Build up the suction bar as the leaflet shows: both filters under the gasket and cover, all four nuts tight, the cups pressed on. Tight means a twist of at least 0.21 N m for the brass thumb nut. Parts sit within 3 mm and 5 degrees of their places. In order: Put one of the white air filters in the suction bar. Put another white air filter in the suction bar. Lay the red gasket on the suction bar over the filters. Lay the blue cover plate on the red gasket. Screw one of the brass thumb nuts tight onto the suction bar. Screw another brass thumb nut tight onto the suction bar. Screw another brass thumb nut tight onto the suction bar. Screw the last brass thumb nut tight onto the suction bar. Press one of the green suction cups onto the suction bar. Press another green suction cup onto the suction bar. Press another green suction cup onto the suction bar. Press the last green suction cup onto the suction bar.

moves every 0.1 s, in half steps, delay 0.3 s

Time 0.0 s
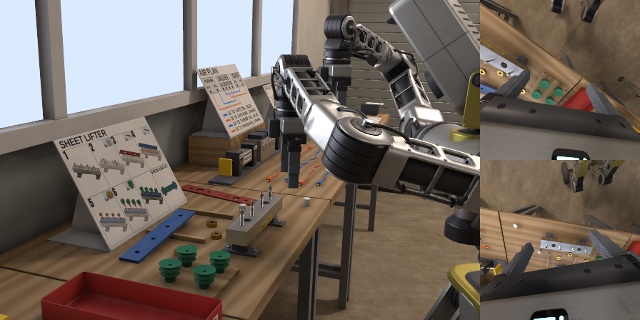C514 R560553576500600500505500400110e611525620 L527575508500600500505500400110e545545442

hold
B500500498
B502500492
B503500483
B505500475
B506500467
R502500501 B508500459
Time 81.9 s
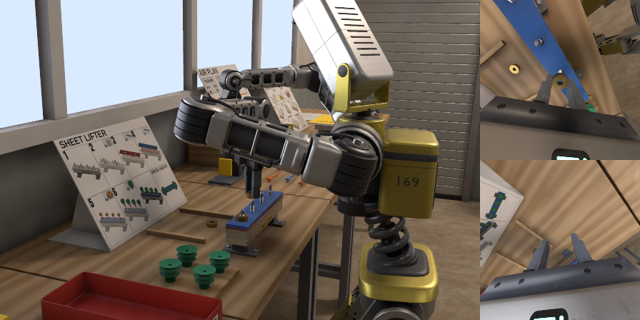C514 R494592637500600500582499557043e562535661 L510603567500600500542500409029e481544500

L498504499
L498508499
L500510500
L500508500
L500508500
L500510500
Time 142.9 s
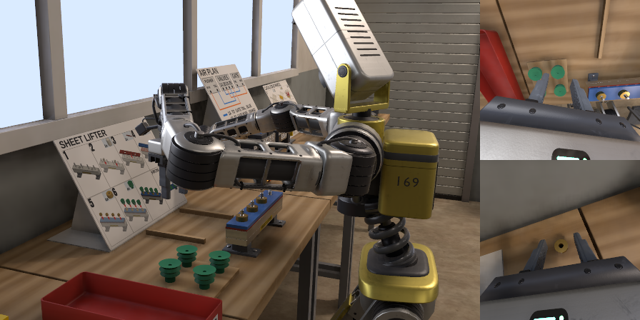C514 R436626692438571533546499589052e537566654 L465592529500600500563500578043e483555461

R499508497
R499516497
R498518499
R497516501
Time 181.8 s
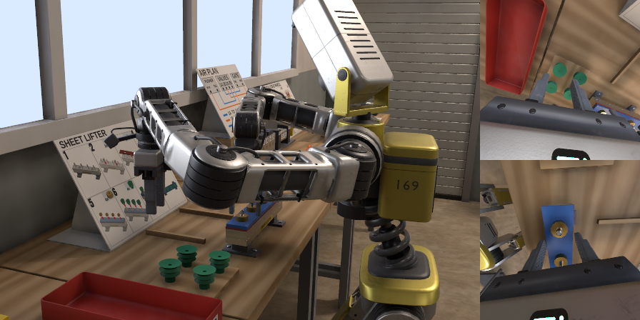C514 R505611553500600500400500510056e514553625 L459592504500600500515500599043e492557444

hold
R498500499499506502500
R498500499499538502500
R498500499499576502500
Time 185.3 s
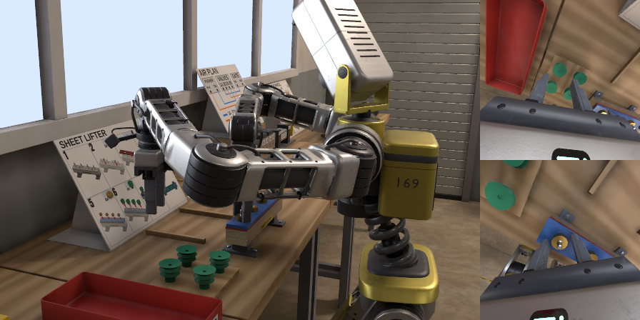C514 R503612549500600500458500591043e513549620 L459592505500600500516500599043e492556444

R409512423500488500500 L570498401
R411526424499488502500 L568498404
R425532436499490502500 L555498425
R440536450 L538500450
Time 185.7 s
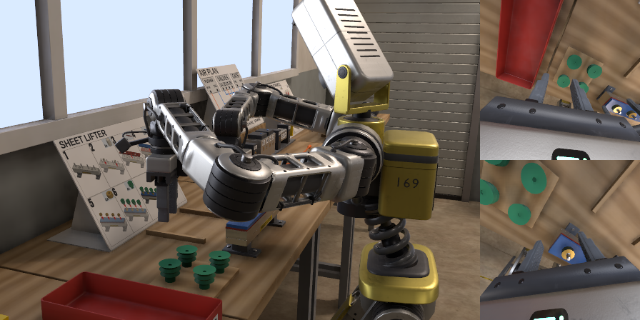C514 R492608540500600500454501589068e510548610 L468591490500600500516500599043e503558431

R461532467499496502500 L519500476
R479526483
R492516494
L500500500
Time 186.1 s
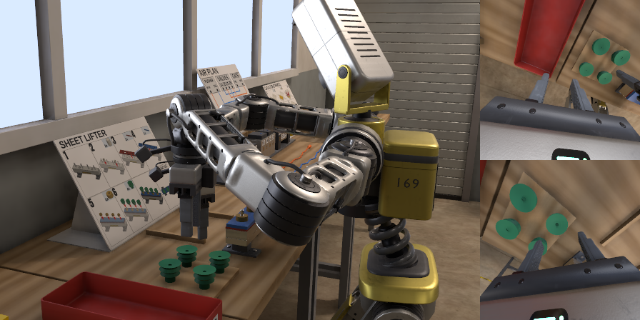C514 R475614526501600500448501585068e507555590 L480591474499600500516500599043e521561419

hold
hold
hold
hold
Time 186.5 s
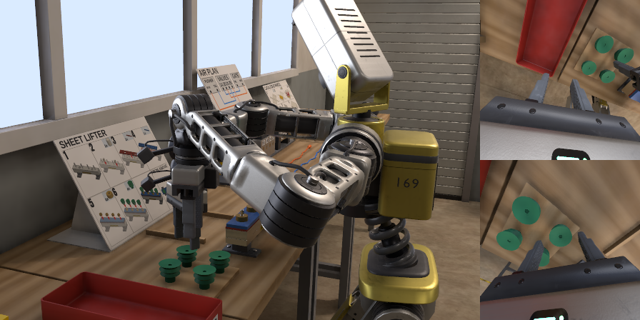C514 R473618523500600499446501584068e507557587 L481591473500600500516500599043e522561419

hold
R498502499
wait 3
R502516501
R501532503
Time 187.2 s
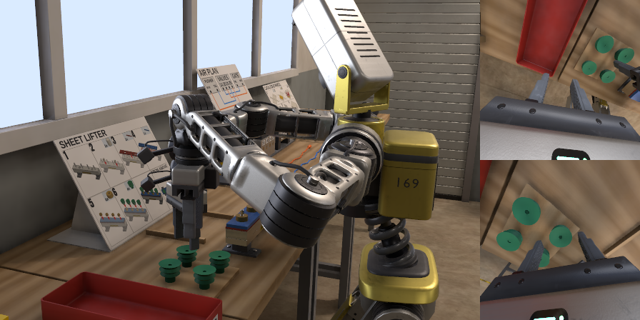C514 R472618523500600499447501585068e507557587 L481591473500600500516500599043e522561419

R501538503
R500534500
R500528500
R497522501
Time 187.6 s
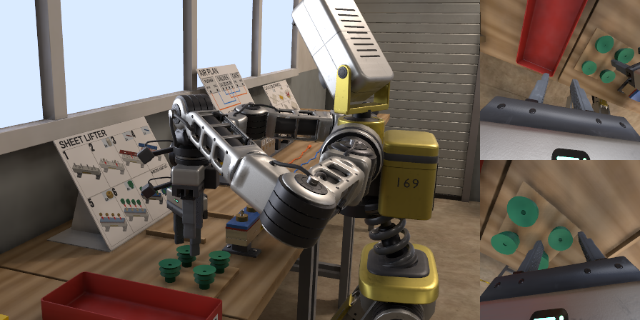C514 R473621523500600499446501584068e507559587 L481591473500600500516500599043e522561419

R497514501
R500508500
R500504500
hold
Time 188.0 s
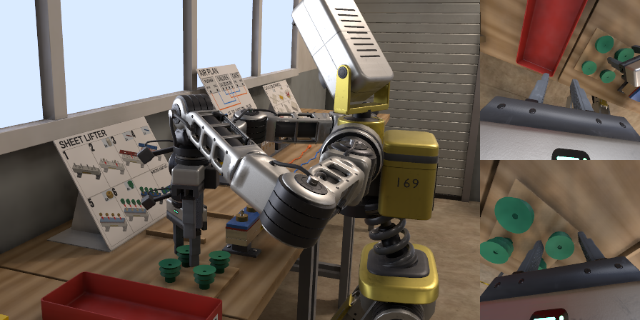C514 R472628524500600499447501585068e507562586 L481591473500600500516500599043e522561419

R500500500500500500471
hold
hold
hold
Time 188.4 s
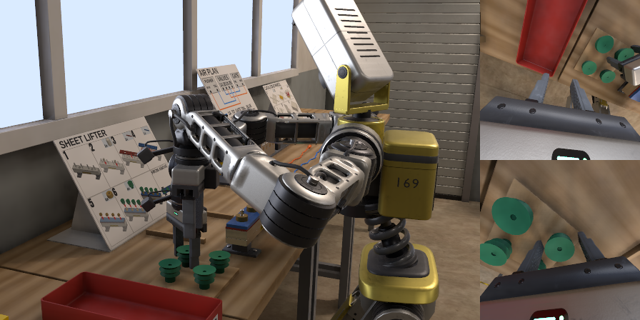C514 R472629524500600499447501585068e507563586 L481591473500600500516500599043e522561419

hold
R500500500500500500492
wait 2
R500480500
R503460504
R514438521500498500500
R527424540
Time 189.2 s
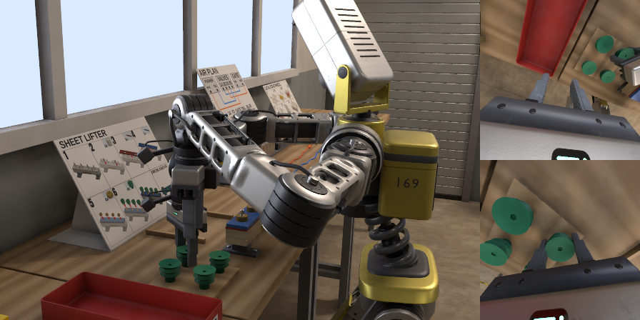C514 R472629524500600499447501585045e507563586 L481591473500600500516500599043e522561419

R542424564500496500500
R555434581501496498500
R561448593501496498500
R563460598501494498500
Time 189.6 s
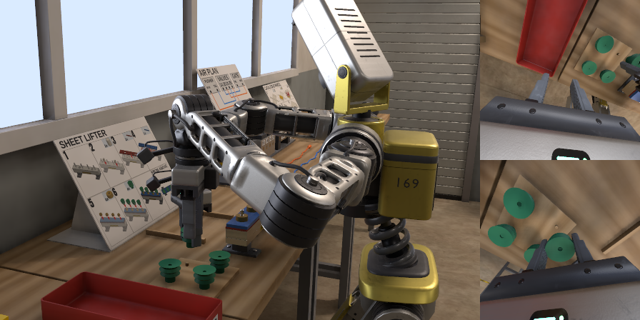C514 R475616528499600499446500584045e507555593 L481591473500600500516500599043e522561419

R565468602501494498500
R567474603501494498500
R566478605
R565482606501496498500
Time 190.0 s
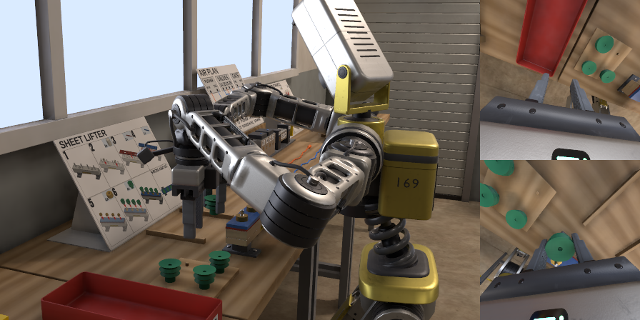C514 R488604548499600499442500582045e512547616 L481591473500600500516500599043e522561419

R568488606502494496500e580498596
R567492603
R565496602501496498500
R561502597
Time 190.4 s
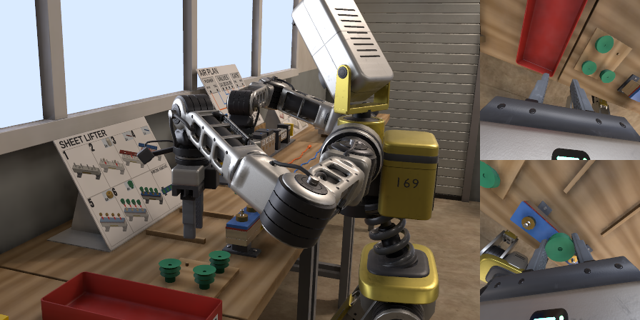C514 R501599568499600499440500580045e525546640 L481591473500600500516500599043e522561419

R549506576501498498500
R534510553
R520512532
R511514519
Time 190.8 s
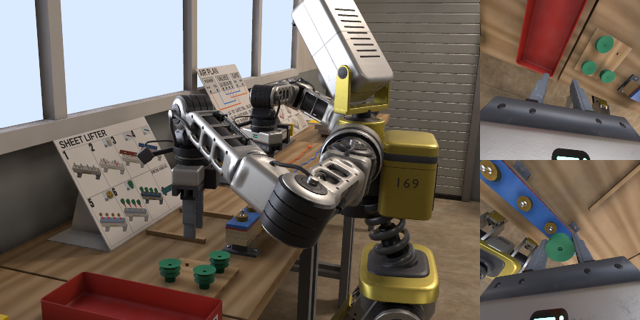C514 R516598590499600499437500578045e547549659 L481591473500600500516500599043e522561419

R504508509
R501502503
hold
hold
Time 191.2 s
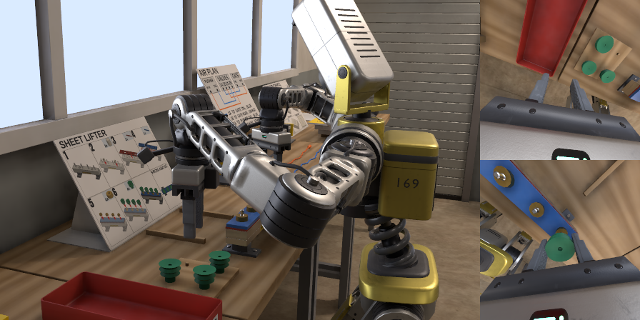C514 R522600600500600499437500577045e557553664 L481591473500600500516500599043e522561419

R500502500
R499508502
R499512502
R502512501
R502512501
R499512502
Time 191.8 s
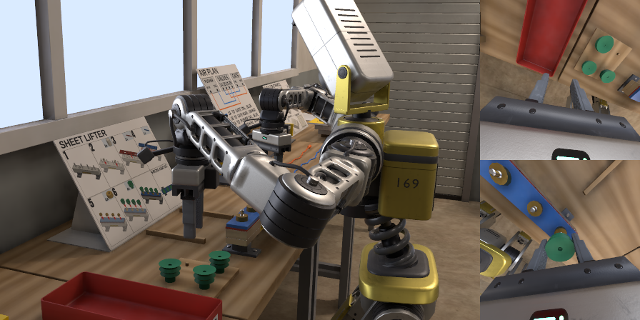C514 R523601601500600500437500578045e558553664 L481591473500600500516500599043e522561419

R499512502
R500510500
R500510500
R500510500
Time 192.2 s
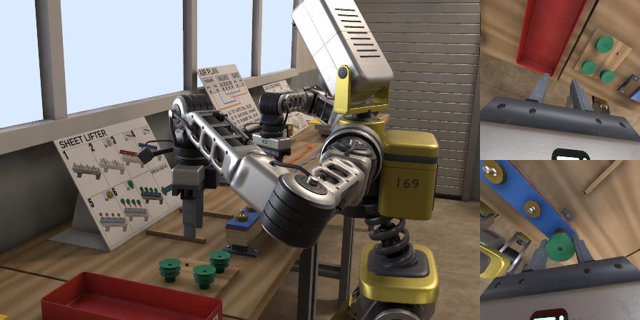C514 R523604601500600499437500578045e558554664 L481591473500600500516500599043e522561419

R500508500
hold
hold
hold
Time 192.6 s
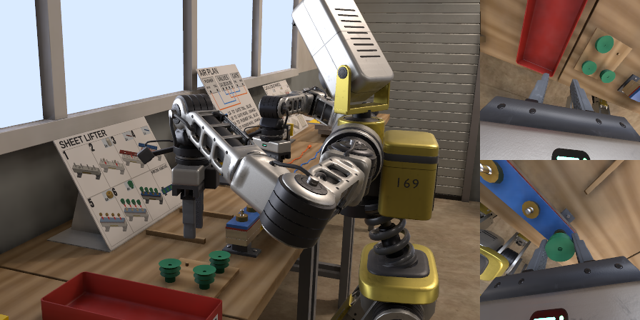C514 R523606602500600499437500578045e558555665 L481591473500600500516500599043e522561419

hold
hold
R500502500
R500500500
hold
hold
hold
hold
hold
R500498500
R498498499
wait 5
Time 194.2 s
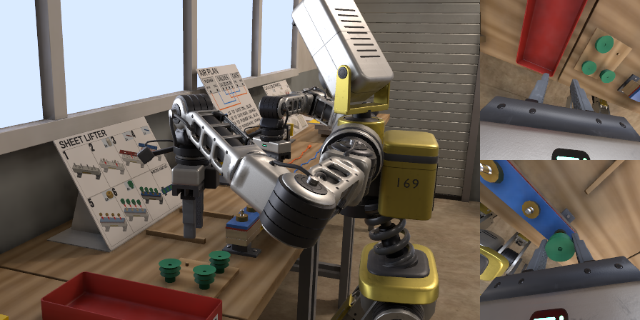C514 R523606601500600499437501577045e558555665 L481591473500600500516500599043e522561419

R498498499500500500519
hold
hold
hold
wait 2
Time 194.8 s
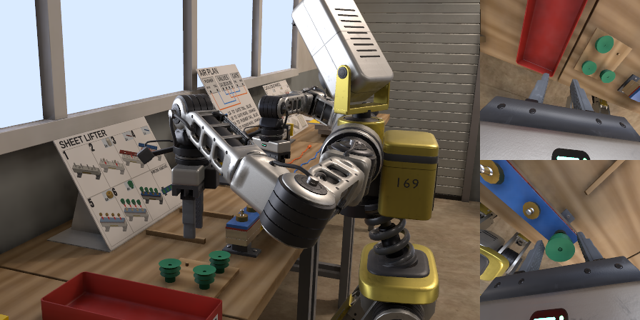C514 R522606601500600499437501578064e558555664 L481591473500600500516500599043e522561419

R502478501 L504508515500496500525
R504456506e511476501 L508518538500490500500
R504440531 L513530563500484500500
R505436561 L519540583500476500500
R509454594 L521548596500468500500
R511478617 L521552600502462501500
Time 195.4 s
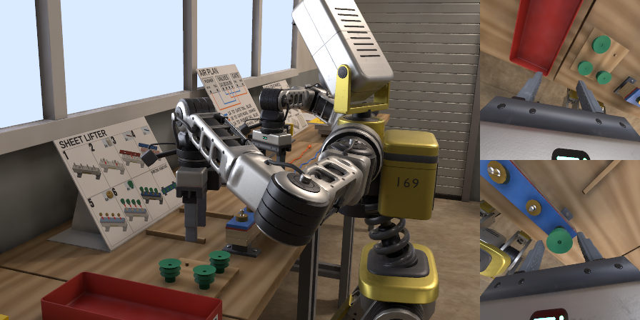C514 R523601602500600499437500577064e559553664 L482593477500600500512500599068e520561420

R510496623 L521554602502462501500e424504563
R509504616 L521554597500466500500
R507506589 L517550578500476500500
R506504559 L514544556503486499500
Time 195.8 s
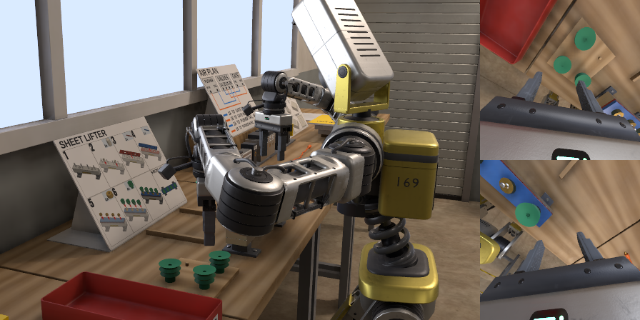C514 R525591624500600499437501578064e576555668 L487605500500600500486500599068e506561429

R503502530 L508534533503492499500
R500502509 L503524517
L502514505
hold
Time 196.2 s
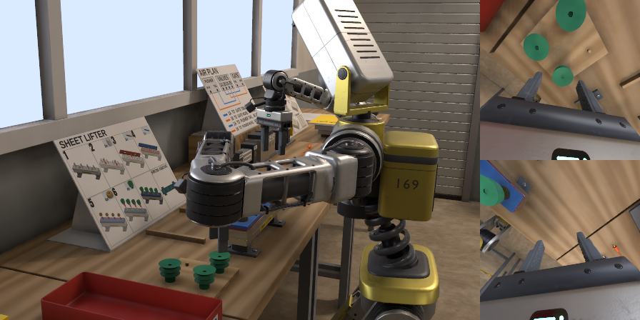C514 R527592641500600499437501577064e589561668 L491615514500600500471500596068e492564443

hold
hold
L500514500
L501530498
L502536496
